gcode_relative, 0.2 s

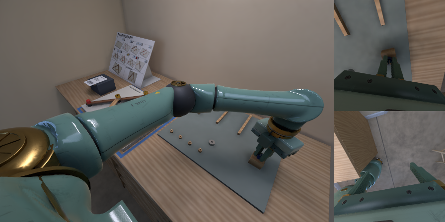R 381 -469 1098, 0 0 -100, 0 -100 0, 110. L 567 9 902, 0 0 -100, -44 -90 0, 12. Base. Camera 159 58 1311, 56 53 -63, 69 -73 0

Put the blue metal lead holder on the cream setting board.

T2 G91 G1 X-0.8 Y1.2 Z33.4 A0.0 B0.0 C0.0 S0.0
